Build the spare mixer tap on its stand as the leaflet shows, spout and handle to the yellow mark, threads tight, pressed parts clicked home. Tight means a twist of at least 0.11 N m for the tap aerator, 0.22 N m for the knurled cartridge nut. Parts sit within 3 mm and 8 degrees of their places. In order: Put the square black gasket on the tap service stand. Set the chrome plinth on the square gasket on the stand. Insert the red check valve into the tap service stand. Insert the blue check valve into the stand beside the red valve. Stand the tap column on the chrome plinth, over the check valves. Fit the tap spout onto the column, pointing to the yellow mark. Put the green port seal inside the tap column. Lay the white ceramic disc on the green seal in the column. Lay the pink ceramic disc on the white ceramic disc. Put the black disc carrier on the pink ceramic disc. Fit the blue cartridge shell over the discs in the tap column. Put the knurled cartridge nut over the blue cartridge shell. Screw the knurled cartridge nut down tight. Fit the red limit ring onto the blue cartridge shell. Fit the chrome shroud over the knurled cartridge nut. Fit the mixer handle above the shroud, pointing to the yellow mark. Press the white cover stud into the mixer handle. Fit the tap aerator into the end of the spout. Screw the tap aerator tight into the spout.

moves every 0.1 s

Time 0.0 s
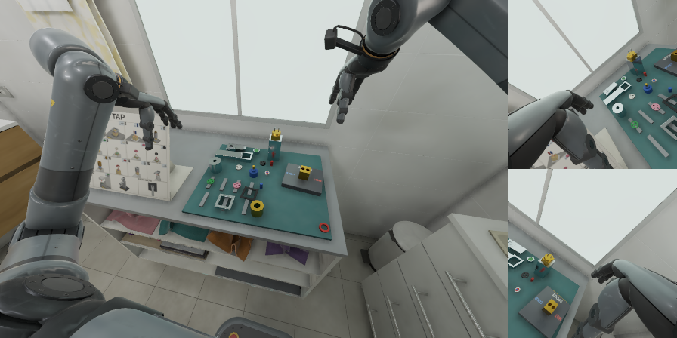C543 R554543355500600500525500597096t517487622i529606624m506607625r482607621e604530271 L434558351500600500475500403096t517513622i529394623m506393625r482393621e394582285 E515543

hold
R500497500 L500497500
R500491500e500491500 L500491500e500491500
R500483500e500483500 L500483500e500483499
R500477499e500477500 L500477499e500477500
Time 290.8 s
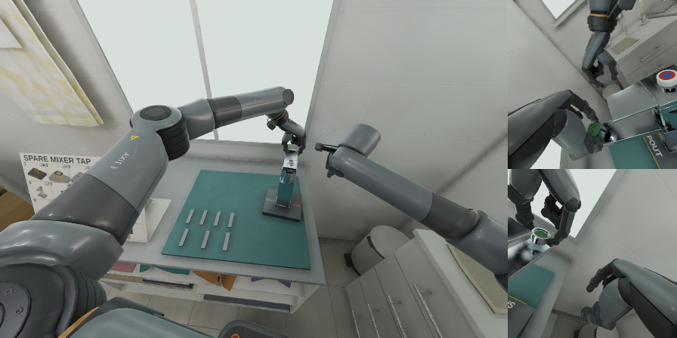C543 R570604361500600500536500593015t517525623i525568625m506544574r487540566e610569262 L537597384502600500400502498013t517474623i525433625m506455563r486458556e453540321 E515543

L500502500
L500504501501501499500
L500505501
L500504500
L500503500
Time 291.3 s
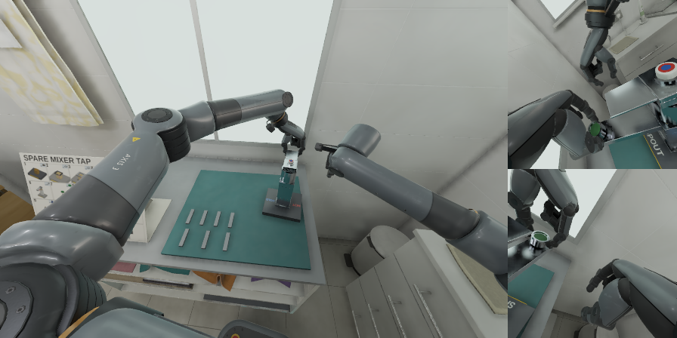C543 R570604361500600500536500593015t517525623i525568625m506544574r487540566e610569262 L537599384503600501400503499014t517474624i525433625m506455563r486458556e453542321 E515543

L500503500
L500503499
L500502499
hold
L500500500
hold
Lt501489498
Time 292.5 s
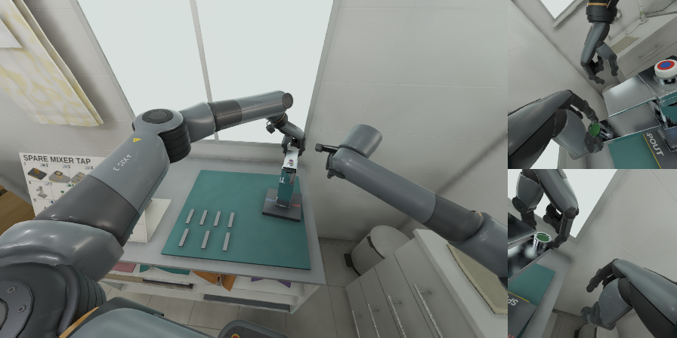C543 R569603358500600500536500593015t517525623i525568625m506544575r487540566e611569260 L537600384502600500400502499014t516474624i525433625m506455563r486458556e453542321 E515543

R491485464500499500500 Lt500501500i500499500
R489482456 Lt500501500i500499500
R490484460499499499500 Lt500502500i500498500
R493489470 Lt500502500i500498500
R496495485 Lt500506500i500495500m500500501r500500501
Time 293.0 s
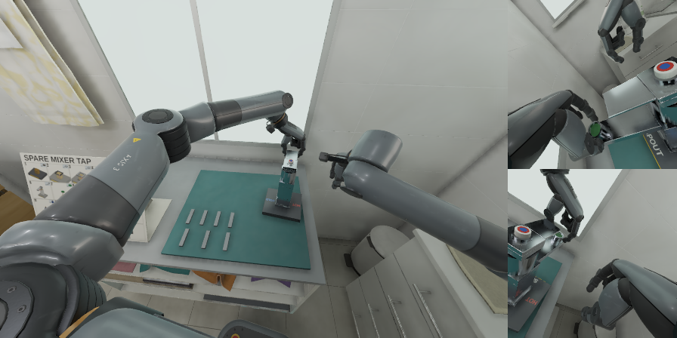C543 R564595340501600500535500594015t517525623i525568625m506544575r487540566e617568252 L537600384503600501400503499018t516477624i526430625m506455563r486458556e453542321 E515543

L500498501t501509500i501492500m500501505r500501505
R500500500 L500491500500499500500m500500506r500502507
L499483500500497500500m500500506r500502507
L493473498500494500500t500501500m500500506r500501505
R499499499 L485465496500492500500m500501505r500500504
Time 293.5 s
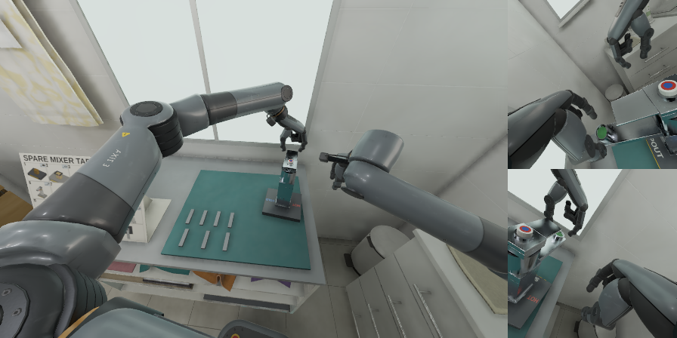C543 R564595339500600499535500594015t517525623i525568625m506544575r487540566e617568251 L535591383502600501400503493029t517485624i526422625m506456572r487460565e449538321 E515543

L468466492500488500500m500501504e456471493
L453474487500484500500e441469486
L443481484499482500500m500500501e437473479
L441485483499482501500e442479474
L442487483499482501500e447482469
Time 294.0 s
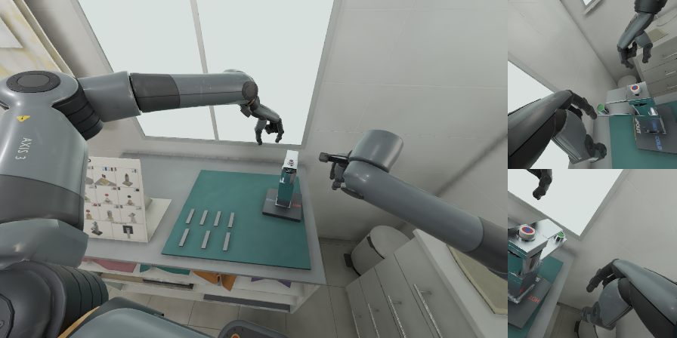C543 R564595339500600499535500594015t517525623i525568625m506544575r487540566e617568251 L509578376502600502407502463029t517485624i526422625m506456575r487459567e421524312 E515543

R501500500e502496499 L443487483499482501500e451485465
L443487484499483501500e455490463
L445487485499484501500e461494463
L455490488499486501500
L468493491499490501500
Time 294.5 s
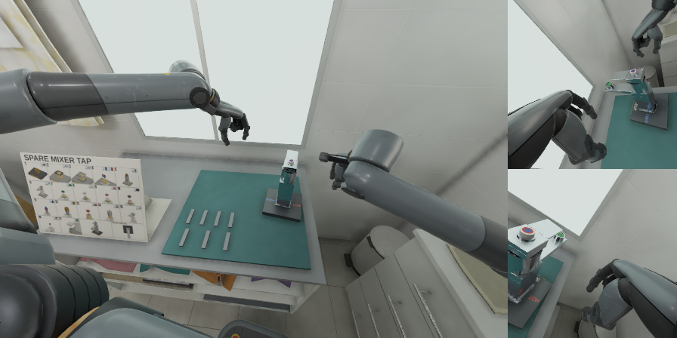C543 R564595339500600499535500594015t517525623i525568625m506544575r487540566e618567251 L481572369501600502422502437029t517485624i526422625m506456575r487459567e398519293 E515543

L484497496499495501500
L495499500
L500500501
hold
hold
hold
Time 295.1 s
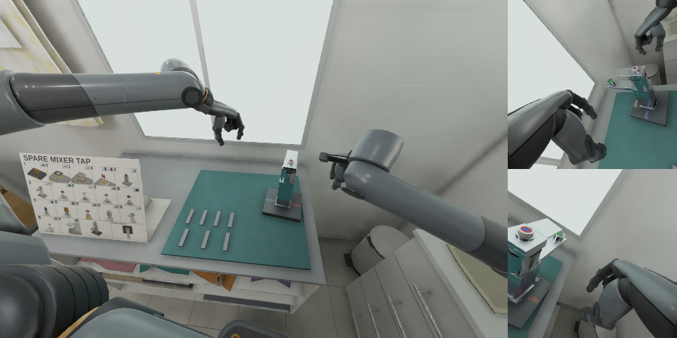C543 R564595339500600499535500594015t517525623i525568625m506544575r487540566e617567251 L478571368500600501424501435029t517485624i526422625m506456575r487459567e395519290 E515543

hold
Le497509502
Le496516504
Le496518504
Le497517504
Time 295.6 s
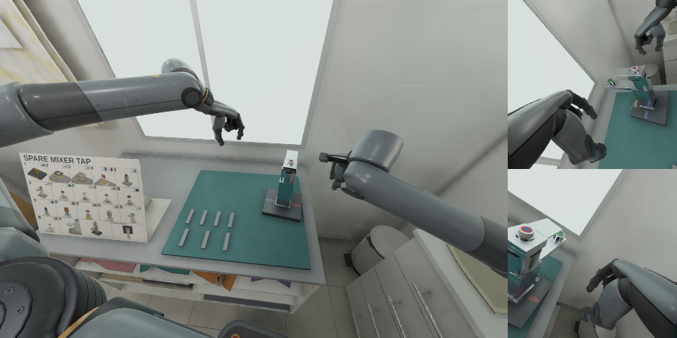C543 R564595339500600499535500594015t517525623i525568625m506544575r487540566e618567251 L478572368500600501424501435029t517485624i526422625m506456575r487459567e394525291 E515543

Le497518504
L501499500e497520504
Le498519504
Le499521505
Le499524505
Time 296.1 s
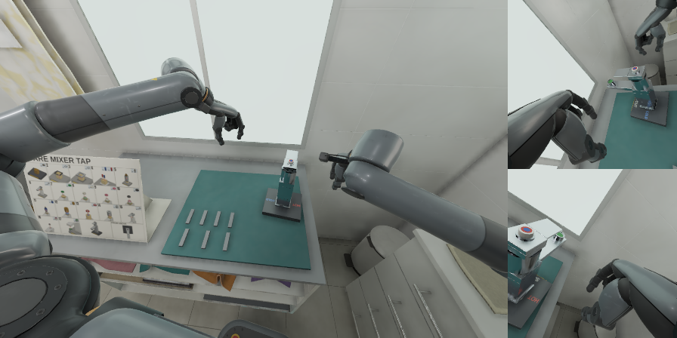C543 R564595339500600499535500594015t517525623i525568625m506544575r487540566e617567251 L478571368500600501424501435029t517485624i526422625m506456575r487459567e392535293 E515543

Le501525506
Le503527507
L501500500e504531508
Re500498500 Le507535508
Le510538508
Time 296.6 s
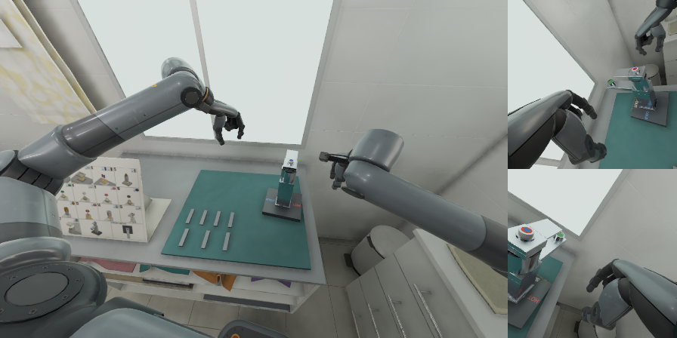C543 R564595339500600499535500594015t517525623i525568625m506544575r487540566e617567251 L478571368501600501424501435029t517485624i526422625m506456575r487459567e394551297 E515543

L500500500e514538509
L501499500e518539509
Le522540509
L501499500e526539508
L501499500501501500500e530537507
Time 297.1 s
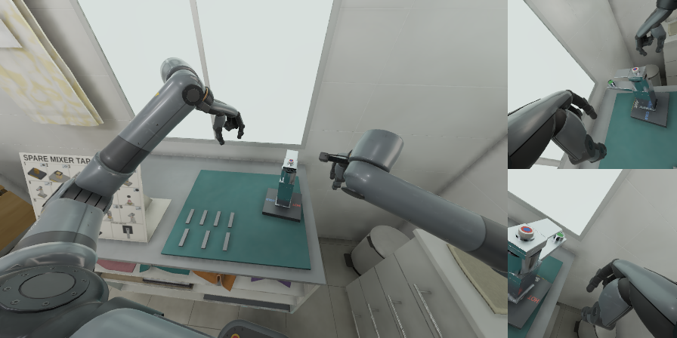C543 R564595339500600499535500594015t517525623i525568625m506544575r487540566e617567251 L478571368501600501424501435029t517485624i526422625m506456575r487459567e404572301 E515543

Le531532506
L500500499500500501500
Le508505502
L500499500
hold
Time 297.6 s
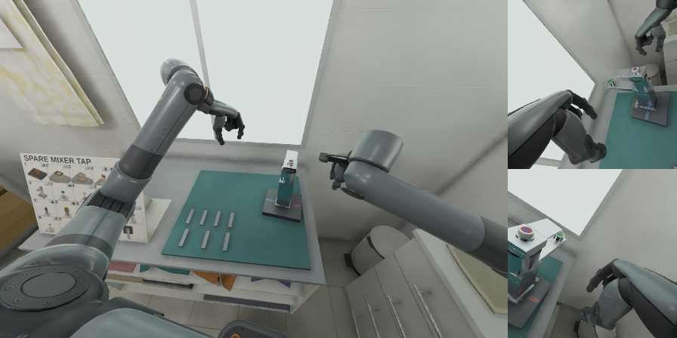C543 R564596339501600499535500594015t517525623i525568625m506544575r487540566e618567251 L478572368501600501424501435029t517485624i526422625m506456575r487459567e413582303 E515543

hold
R500499500 L501498500
R500493500e500495499 L500493500e500493500
R500485500e500486499 L500485500e499485500
R500477499e500480500 L500478499e499479500
R500473499e500477500 L500473499e500476502
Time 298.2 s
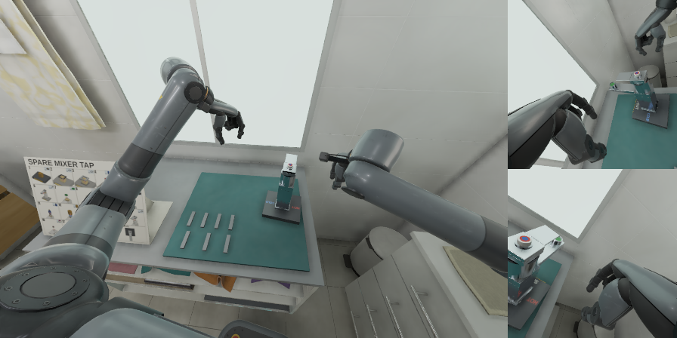C543 R564595339500600499535500594015t517525623i525568625m506544575r487540566e617567251 L478571368500600501424501435029t517485624i526422625m506456575r487459567e413581303 E515543

R500474500e500477500 L500474499e501476502
R500477500e500478500 L500477500e500478500
R500479500e500479499 L500479500e500479500
R500482500e500479499 L500481500e499480499
R500488500e500484498 L500488500e499485497
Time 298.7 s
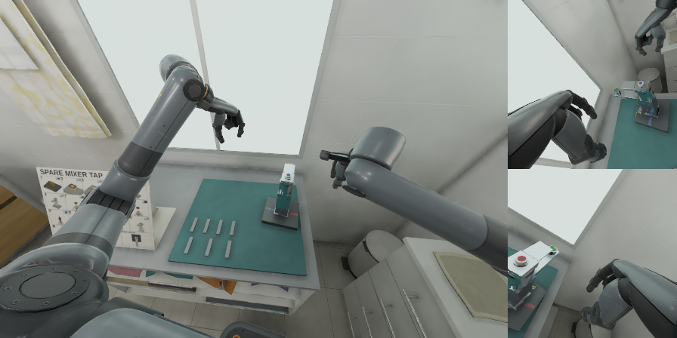C543 R564594339500600499534500594015t517525623i525568625m506544575r487540566e617566251 L478570368500600501424501435029t517485624i526422625m506456575r487459567e413580303 E515543

hold
hold
hold
hold
hold
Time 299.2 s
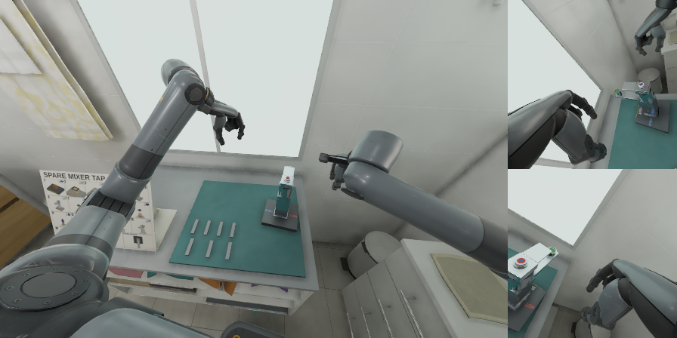C543 R564596339500600499535501594015t517525623i525568625m506544575r487540566e617567251 L478572368500600501424501435029t517485624i526422625m506456575r487459567e413581302 E515543

hold
B500500499
B500500497
B500500495
B500500493
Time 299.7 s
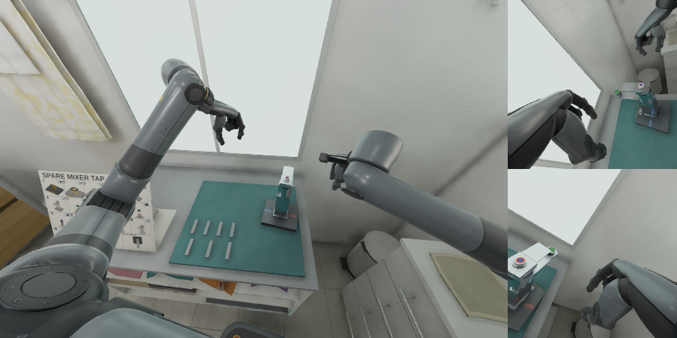C543 R564596339500600499535500594015t517525623i525568625m506544575r487540566e617567251 L478572368500600501424501435029t517485624i526422625m506456575r487459567e413581303 E515543

B500500492
B500500490
B500500489
B500500488
B500500487
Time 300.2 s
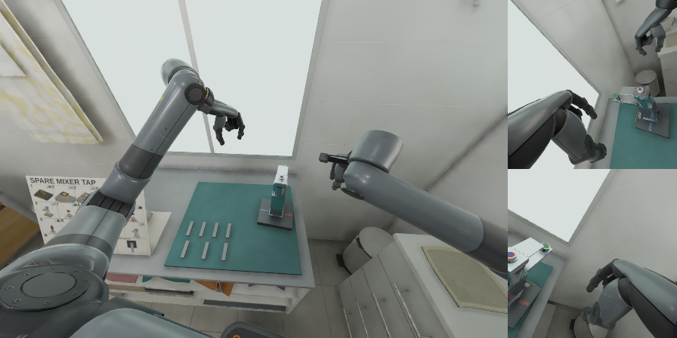C543 R564596339500600499535500594015t517525623i525568625m506544575r487540566e617567251 L478572368500600501424501435029t517485624i526422625m506456575r487459567e413581303 E515543

B500500486
B500500485
B500500485
B500500484
B500500483
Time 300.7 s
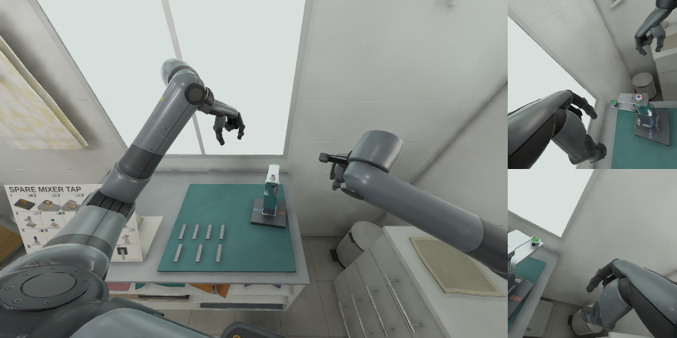C543 R564596339500600499535500594015t517525623i525568625m506544575r487540566e618567250 L478572368500600501424501435029t517485624i526422625m506456575r487459567e413581303 E515543

B500500482
B500500482
B500500482
B500500483
B500500483
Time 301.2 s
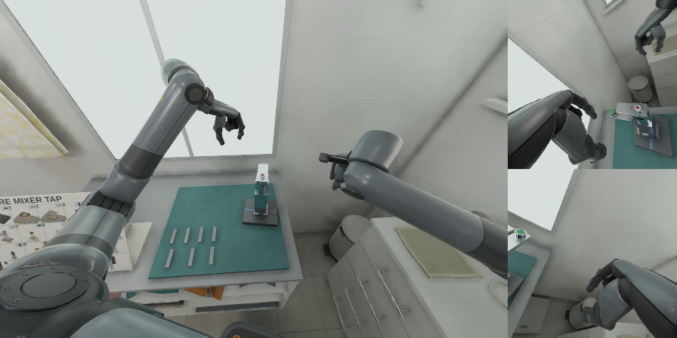C543 R564596339500600499535500594015t517525623i525568625m506544575r487540566e617567251 L478572368500600501424501435029t517485624i526422625m506456575r487459567e413581303 E515543

B500500483
B500500483
B500500484
B500500484
B501500485
